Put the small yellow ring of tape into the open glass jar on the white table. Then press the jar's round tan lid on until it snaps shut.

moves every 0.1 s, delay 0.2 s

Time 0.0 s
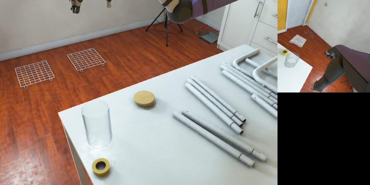C539 R459570446501600500414501449093t515490622i521603619m504605623r487605619l472601598e535578466

hold
Rm500499500
Ri498500500m500485501r500493502l500498501
Ri496500500m500461494r500464501l501481507
Ri495500499m501442477r501441485l504457503
Rm502447465r503437465l509439482
Rm502468470r505459461l509450468
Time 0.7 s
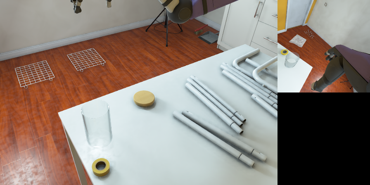C539 R459570446501600500414501449081t515490622i518603619m504569618r487573621l472583605e535578466

Rr503483470
Rm501497493r501497490l503491483
Rt500501500i500499500r500499493l502498494
R497505495500501500500t500509500i499492502l501499497
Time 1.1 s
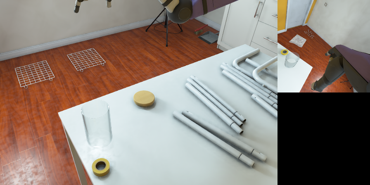C539 R459570446501600500414501449065t515490622i516603619m506537588r491532581l481533574e535578466

R492512486500502500500t500512500i499490503l501500498
R487521475501503500500t500511500
R484528467501505501500t500511500i500494502
R484533462501505501500t500512500i500490502
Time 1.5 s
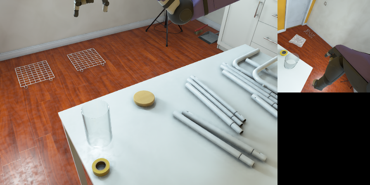C539 R456575440501600501413501451050t515501622i515595621m506537587r491532578l482532571e536579463

R485535461500505502500t500510500i500489502
R487535460500504503500t500508500i500488501
R491535459500504503500t500505500i500487500
R494535458500503503500t500504500i500489500
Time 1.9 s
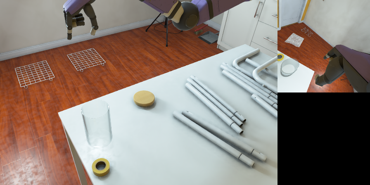C539 R450589424499600502410500457033t515512622i515583623m506537587r491532578l482532570e540581454

R496536459500503503500t500504500i500490500
R499537459499502503500t500505500i500496500
R501535458498502504500t500507500i500497500
R504535458498501504500t500508500
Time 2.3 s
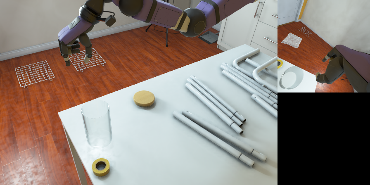C539 R448604407496600502408497461021t515518622i515571623m506537587r491532578l482532570e544584447

R507536458498500504500t500503499i500492499m500499499r500499499
R509536459498500503500t502516495i503479495m500498496r500499496l501499497
R511535460497500503500t500505499i500495500m500499500r500499499l501500500
R513534461497500504500t499500501i499507501m500500501l500500501
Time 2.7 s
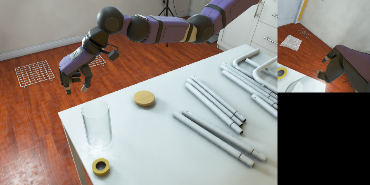C539 R450619389492600500408492462009t516526621i516562622m506536586r491531578l482532570e550587440

R516534464497499503500r500500501
R516529468497499503500m500501501
R512522476497499502500t500498500
R508514485
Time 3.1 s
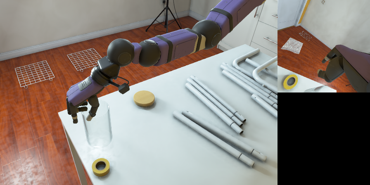C539 R456633374487599496409487461011t515526622i515569623m506536587r491531578l481532570e555589435

R503506494499500501500
hold
hold
hold
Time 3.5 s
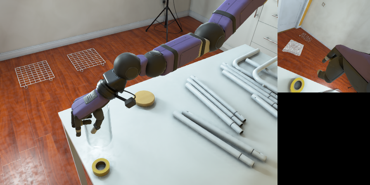C539 R458636370486599494409485461012t515525622i515569623m506536587r491531578l481532570e557590434

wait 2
R500504500e500504500
R500510500e500510500
R500517500e500517500
R500523500e500521500
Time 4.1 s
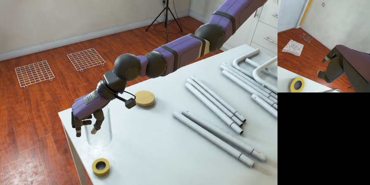C539 R458638370486599494409485461012t515525622i515569623m506536587r491531578l481532570e557592434

R500528500e500522500
R500525500e500521500
R500521500e500521500
R500520500e500521500
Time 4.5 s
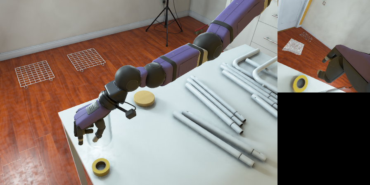C539 R458649370486599494409485461012t515525622i515569623m506536587r491531578l481532570e557601434

R500521500e500521500
R500521500e500521500
R500520500e500521500
R500520500e500521500
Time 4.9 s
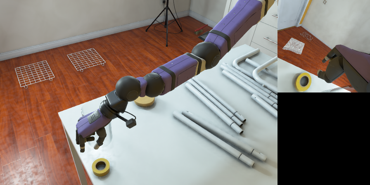C539 R458658370486599494409485461012t515525622i515569623m506536587r491531578l481532570e557610434

R500521500e500521500
R500521500e500521500
R500520500e500521500
R500516500e500521500
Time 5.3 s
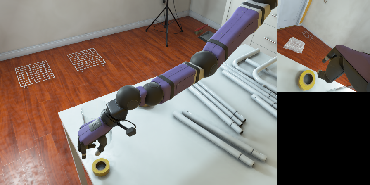C539 R458667370486599494409485461012t515525622i515569623m506536587r491531578l481532570e557619434

R500510500e500516500
hold
hold
hold
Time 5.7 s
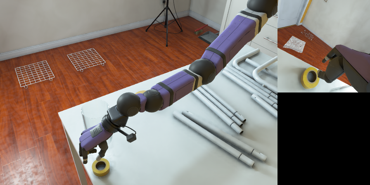C539 R458671370486599494409485461012t515525622i515569623m506536587r491531578l481532570e557625434

hold
hold
R502509497500499500500
R503518495
R503522496
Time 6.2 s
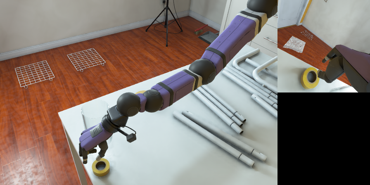C539 R458671370486599494409485461012t515525622i515569623m506536587r491531578l481532570e557625434

R501520498
R500517499
R500513500
R500507500
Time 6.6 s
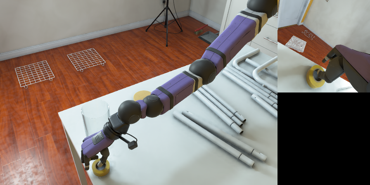C539 R459680368486599494409485460012t515525622i515569623m506536587r491531578l481532570e556624433

hold
hold
hold
Rt500505500i501493499
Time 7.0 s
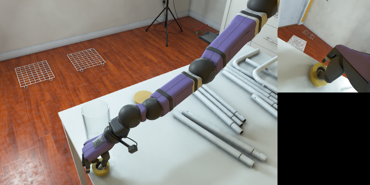C539 R459683368486599494409485460012t515525622i515569623m506536587r491531578l481532570e556624433

hold
Rt500505500
Rt500504500i500499500
Rt500504500i500501500
Rt500504500
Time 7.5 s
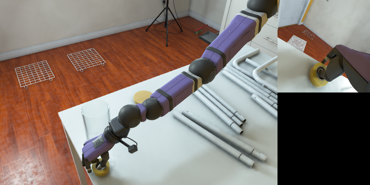C539 R459683368486599494409485460004t515531622i516563622m506536587r491531578l481532570e556624433

Rt500504500i500499500
Rt500504500i500501500
Rt500504500
Ri500498500
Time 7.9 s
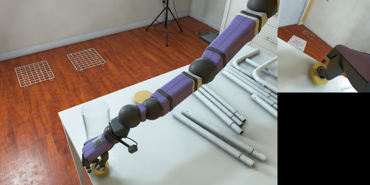C539 R459683368486599494409485460000t515535622i516563622m506536587r491531578l481532570e556624433

hold
Ri501496499
Rt501508497i501492499m500500499l501500500
Rt503525488i504476492m500499496r500499496l501500497
Rt506538476i507462482m500498496l502499496
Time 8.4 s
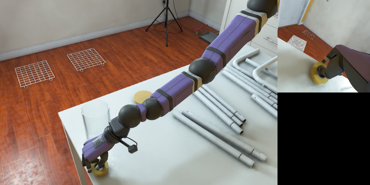C539 R459683368486599494409485460000t515537622i516562622m506536587r491531578l482532570e556624433

Rt507539473i509459478m500498496r500499496
Rt506538475i508460479m500498496r500499496l502500496
R500498500t505535479i507464482m500498496r500499496l502500496
R500493500t505532481i507466484m500498496r500499496e500493500
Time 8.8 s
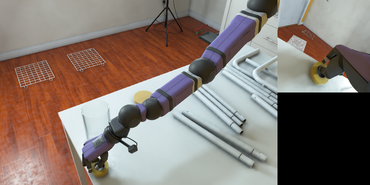C539 R459683368486599494409485460000t515540621i516561622m506535583r492530574l483531566e556624433

R500486500t505529484i506470487m500499496r500499496l501499496e499485500
R499478499t504526487i505474490m500499496r500499496l500499496e499479500
R500474500t503523489i504476492m500499496r500499496e500480500
R500473500t503522490i504478493m500499496r500499496l500500498e500479501
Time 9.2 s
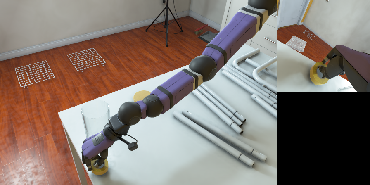C539 R459677368486599494409485460000t515539621i516561622m506534579r492529570l484530560e556619433

R500476500t503521490i504479493m501499496r500500496l500501498e500479500
R500479500t503520491i501483495m501499496e500479500
R500481500t504516494i496490497m501499496r500500497e500479500
R500481500t506514495i497492498m500499496r500500497e500479500
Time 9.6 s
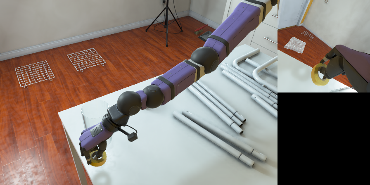C539 R459666368486599494410485460000t513538622i521558622m507533575r492528566l483531557e556610433

R500479500t506513495i498495498e500479500
R500478500t505511496i500498499m500500498r500501498e500479500
R500480500t502509497i500499500m500501500l501500501e500479500
R500483500t501510496i500497499m500501502r500501499l501500503e499478500
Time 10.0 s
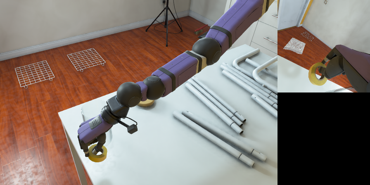C539 R459658368486599494410485460000t517537622i516560622m507532571r492528565l483531557e556601433

R500488500t500514495i501491498e499480500
R500495500t501519491i503482495
Rt503528485i505471489
Rt505534479i508463483m500500499l500500501
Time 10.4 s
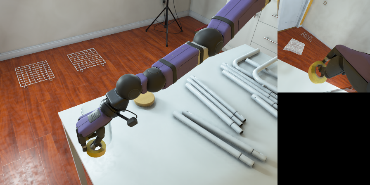C539 R459652368486599494410485460000t517540622i516562622m507533573r492529565l483531558e556594433

Rt504531482i506468486m500500498l501500500
Rt503527485i505472489r499500498
R500497501t502524487i504475491l501500499
R498489505t502521489i504478492m500500499
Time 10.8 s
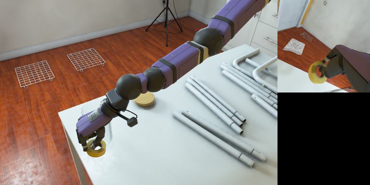C539 R459653368486599494409485460000t517540621i516561622m507533571r492529565l483531558e556594433

R496480510500500501500t501519491i503480494r500500498
R494472516499500501500t501518492i500481494
R495469523499499501500i500481494
R496471531498499502500t503518492i502484495
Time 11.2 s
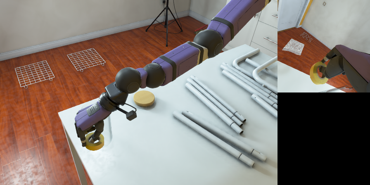C539 R458645372485599493410484460000t515539622i517560622m507533570r492529564l483531557e557598436

R498476537498499503500t503516493i502488497
R499484543498499503500t503513495i501491498
R499489544499499503500t503512495i501493498
R500496540499499502500t502512495
